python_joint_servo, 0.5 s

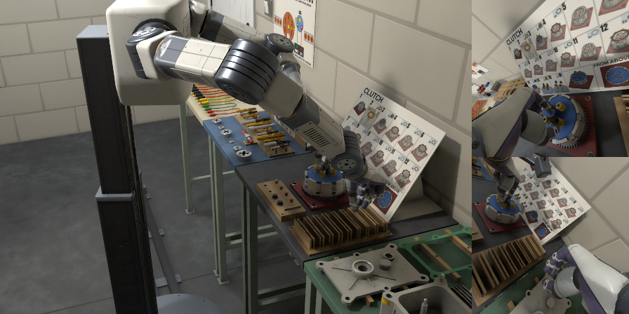R joints 104 51 -145 90 -38 13 130, 567 -297 1022, 0 0 -100, 71 70 0, 10, tips 15 34 124, 23 59 125, 6 59 126, -10 40 66, -21 39 59. L joints 67 2 -101 79 44 -103 136, 519 -6 980, 0 1 -100, -59 -81 -1, 11, tips 15 -28 124, 15 -66 125, 7 -42 72, -10 -40 65, -22 -40 58. Torso joints 898. Base. Camera 290 -1412 1746, -2 89 -46, 100 1 -2
right.servo_j([1.807, 0.889, -2.529, 1.574, -0.672, 0.229, 2.262])
right.gripper.move(0.010)
right.move_thumb(0.015, 0.034, 0.124)
right.move_index(0.023, 0.059, 0.125)
right.move_middle(0.006, 0.059, 0.126)
right.move_ring(-0.010, 0.040, 0.066)
right.move_little(-0.021, 0.039, 0.059)
left.servo_j([1.177, 0.036, -1.763, 1.380, 0.761, -1.791, 2.375])
left.gripper.move(0.011)
left.move_thumb(0.015, -0.028, 0.124)
left.move_index(0.015, -0.066, 0.125)
left.move_middle(0.007, -0.042, 0.072)
left.move_ring(-0.010, -0.040, 0.065)
left.move_little(-0.022, -0.040, 0.058)
torso.move(0.898)
base.move(0.000, 0.000, 0.000)

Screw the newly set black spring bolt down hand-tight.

right.servo_j([1.808, 0.889, -2.530, 1.576, -0.672, 0.227, 2.262])
right.move_thumb(0.016, 0.035, 0.124)
left.servo_j([1.086, -0.114, -1.560, 1.019, 0.868, -1.997, 2.747])
left.gripper.move(0.003)
left.move_thumb(0.015, -0.034, 0.124)
left.move_index(0.015, -0.059, 0.125)
left.move_middle(0.006, -0.044, 0.074)
left.move_ring(-0.010, -0.040, 0.066)
left.move_little(-0.021, -0.040, 0.059)
